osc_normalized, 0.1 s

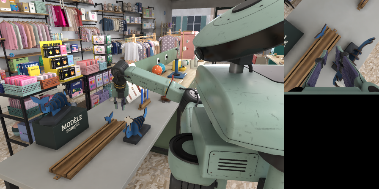R 559 -531 179, 15 -38 -91, -93 -37 0, 24. Base. Camera 305 430 586, 12 -94 -33, -99 -13 -1

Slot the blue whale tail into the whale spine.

[0.057, -0.051, -0.027, 0.000, -0.001, -0.117, 0.60, 0.000, 0.000, 0.000]
